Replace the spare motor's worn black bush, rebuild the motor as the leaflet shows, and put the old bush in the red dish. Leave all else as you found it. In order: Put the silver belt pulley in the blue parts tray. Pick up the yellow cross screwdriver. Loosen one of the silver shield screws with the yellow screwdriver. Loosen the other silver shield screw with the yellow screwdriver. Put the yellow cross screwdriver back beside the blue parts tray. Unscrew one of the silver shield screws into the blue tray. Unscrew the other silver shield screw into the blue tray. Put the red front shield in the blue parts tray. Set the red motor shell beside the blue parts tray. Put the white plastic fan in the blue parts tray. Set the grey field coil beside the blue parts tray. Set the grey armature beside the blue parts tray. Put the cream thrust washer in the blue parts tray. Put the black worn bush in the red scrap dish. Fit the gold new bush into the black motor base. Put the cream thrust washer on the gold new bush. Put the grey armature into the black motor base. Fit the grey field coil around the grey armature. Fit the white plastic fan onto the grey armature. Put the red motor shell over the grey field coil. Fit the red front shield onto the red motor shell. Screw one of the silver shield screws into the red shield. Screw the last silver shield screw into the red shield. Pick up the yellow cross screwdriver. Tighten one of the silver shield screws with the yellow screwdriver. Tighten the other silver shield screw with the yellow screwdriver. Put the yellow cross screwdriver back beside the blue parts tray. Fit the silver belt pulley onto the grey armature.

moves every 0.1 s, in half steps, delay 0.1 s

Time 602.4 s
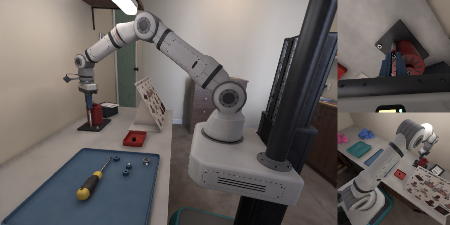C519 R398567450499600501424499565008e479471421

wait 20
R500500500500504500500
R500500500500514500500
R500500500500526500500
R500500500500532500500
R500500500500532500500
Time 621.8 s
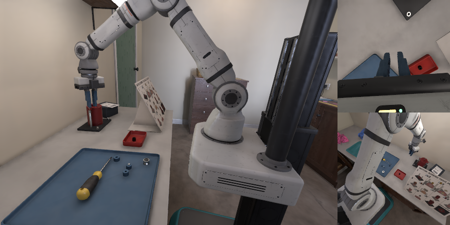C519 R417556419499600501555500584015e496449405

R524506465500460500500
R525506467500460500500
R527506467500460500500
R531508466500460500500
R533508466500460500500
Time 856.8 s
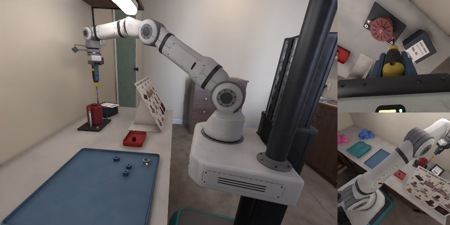C519 R399533475500600501440499580031e481474432

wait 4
R500506500
R500508500
hold
hold
R502510500500512500500
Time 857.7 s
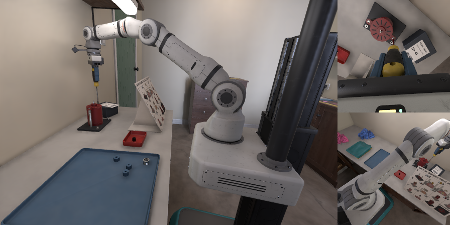C519 R399533475500600501440499580031e481474432

R502510500500532500500
R502510500500550500500
R498510500500556498500
R498510500500558498500
R498510500500558498500
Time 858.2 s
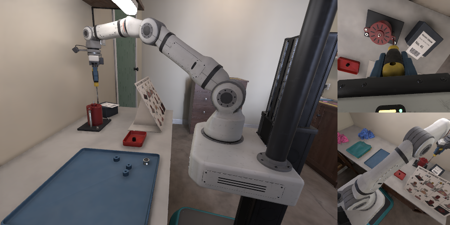C519 R399533474500600501475499597031e481474432

R502510500500558500500
R502510500500558500500
R502510500500558500500
R498510502498558498500
R498510502498558498500
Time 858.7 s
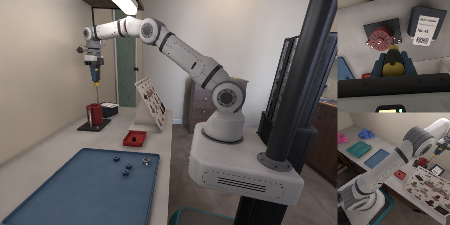C519 R399533474500600501524499597031e481474432

R498510500500558498500
R502510500500558500500
R502510500500558500500
R500510500500558500500
R498510500500558498500
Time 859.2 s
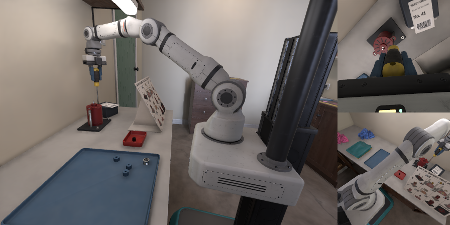C519 R399533473500600500568500573031e482474432

R498510500500558498500
R500510500500558500500
R500510500500558500500
R500510500500558500500
R498510500500558498500
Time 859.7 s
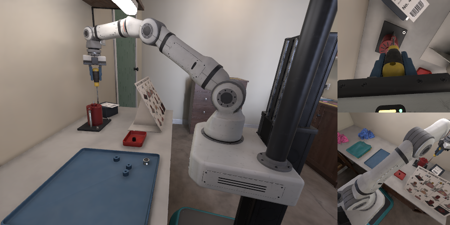C519 R399533473500600500595500531031e481474432

R498510500500558498500
R500510500500558500500
R500510500500558500500
R500510500500558500500
R498510500500556498500
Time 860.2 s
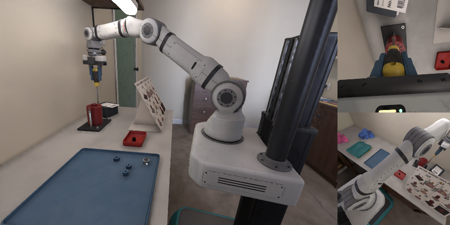C519 R399533473500600499598500482031e482474432

R500510500500556500500
R500510500500558500500
R500510500500558500500
R498510502498558498500
R498510500500558498500
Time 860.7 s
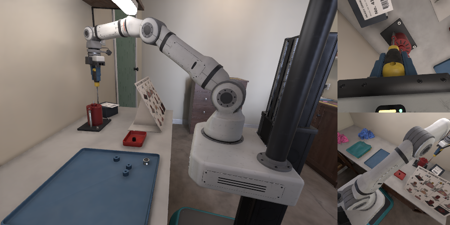C519 R398533473500600499578500437031e482473432

R500510500500558500500
R500504500500544500500
R500498500500520500500
R498496500500500498500
R500496500500490500500
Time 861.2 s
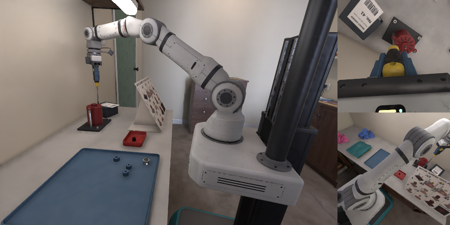C519 R398533473500600499557499418031e482473432

hold
R500496500500496500500
R500494498
R500494498
hold
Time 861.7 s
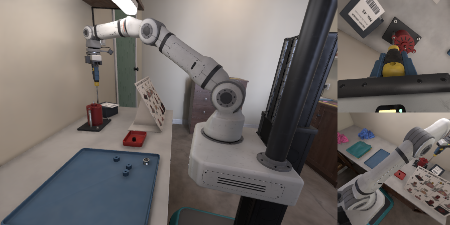C519 R398532473500600499561499420031e482473432

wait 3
R500498500
hold
hold
R500498500500480500500
R500498500500446500500
R500500502500420500500
